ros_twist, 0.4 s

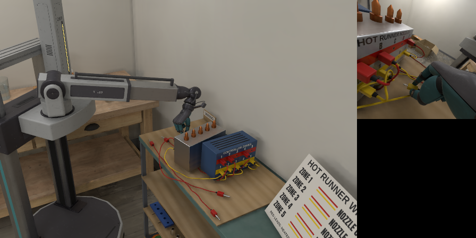R 603 300 907, 22 -16 -96, -43 -90 5, 0, tips 16 39 123, 20 61 122, 7 32 70, -8 29 63, -17 31 56. Base. Camera 1206 -1182 1884, -35 80 -48, 92 40 1

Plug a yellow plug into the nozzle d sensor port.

twist: {linear: {x: 0.006, y: -0.009, z: 0.023}, angular: {x: -0.01, y: -0.02, z: 0.02}}
gripper: {position: 0.000}
thumb: {thumb_x: 0.002, thumb_y: 0.000, thumb_z: 0.000}
index: {index_x: 0.000, index_y: 0.000, index_z: 0.000}
middle: {middle_x: 0.000, middle_y: 0.000, middle_z: 0.000}
ring: {ring_x: 0.000, ring_y: 0.000, ring_z: 0.000}
little: {little_x: 0.000, little_y: 0.000, little_z: 0.000}
cmd_vel: {linear: {x: 0.000, y: 0.000}, angular: {z: 0.000}}
